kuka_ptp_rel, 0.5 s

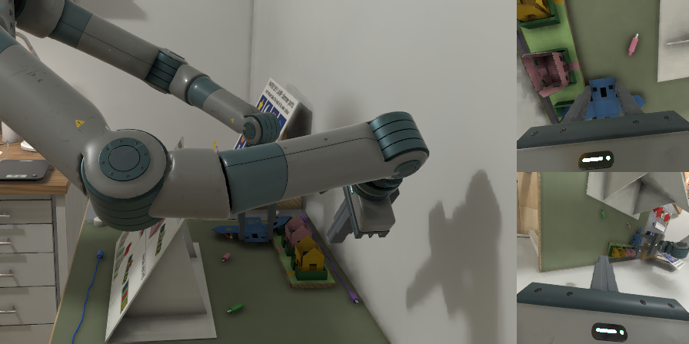R joints 52 38 -32 63 -90 98 -172, 691 -317 1021, -5 65 -76, -5 76 65, 0. L joints 62 26 -86 79 -114 77 -36, 640 148 829, 0 0 -100, -100 3 0, 57. Torso joints 850. Base. Camera 393 -1230 1412, 17 94 -29, 99 -16 5

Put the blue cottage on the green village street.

L: PTP_REL {A1 0.38, A2 -1.02, A3 0.22, A4 -2.71, A5 0.59, A6 -0.27, A7 -1.76}
L: GRIP(54.2)
